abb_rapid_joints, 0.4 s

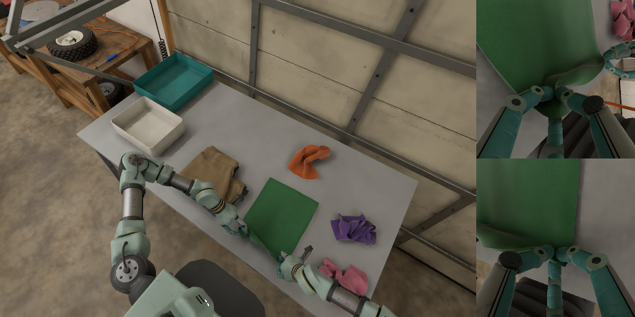R joints 90 46 -114 133 -138 57 23, 399 -95 857, 21 42 -88, -45 -76 -47, 6, tips 0 -11 146, 6 6 145, -12 5 145. L joints 91 54 -119 121 -87 27 -31, 408 102 867, 7 -70 -71, 23 -68 70, 4, tips 0 9 149, 9 -6 148, -9 -6 148. Torso joints 342. Base. Camera 97 -106 1959, 45 33 -83, 59 -81 0
T_ROB_R: MoveAbsJ [90.4,45.6,-113.7,133.0,-137.6,56.5,23.4], vmax, fine, tool0;
T_ROB_R: g_MoveTo 5.7;
T_ROB_R: Set_thumb [0.0,-10.9,146.3];
T_ROB_R: Set_index [6.0,5.5,145.2];
T_ROB_R: Set_middle [-12.4,5.5,145.2];
T_ROB_L: MoveAbsJ [91.0,53.6,-118.8,121.1,-86.8,27.5,-30.6], vmax, fine, tool0;
T_ROB_L: g_MoveTo 3.7;
T_ROB_L: Set_thumb [0.0,8.5,149.2];
T_ROB_L: Set_index [8.6,-6.3,148.1];
T_ROB_L: Set_middle [-8.5,-6.0,148.4];
Set_torso [342.3];
Set_base [0.0,0.0,0.0];

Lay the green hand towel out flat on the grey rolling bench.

T_ROB_R: MoveAbsJ [90.1,45.8,-113.8,133.2,-137.6,56.3,23.0], vmax, fine, tool0;
T_ROB_R: g_MoveTo 0.0;
T_ROB_R: Set_thumb [0.0,-1.6,141.5];
T_ROB_R: Set_index [-3.6,-1.4,139.2];
T_ROB_R: Set_middle [-1.6,1.1,139.6];
T_ROB_L: MoveAbsJ [90.8,53.7,-119.3,121.7,-88.0,27.0,-29.4], vmax, fine, tool0;
T_ROB_L: g_MoveTo 1.5;
T_ROB_L: Set_thumb [0.0,-7.6,141.1];
T_ROB_L: Set_index [-7.9,5.1,137.6];
T_ROB_L: Set_middle [7.2,3.8,138.5];
Set_base [-0.1,0.2,0.0];
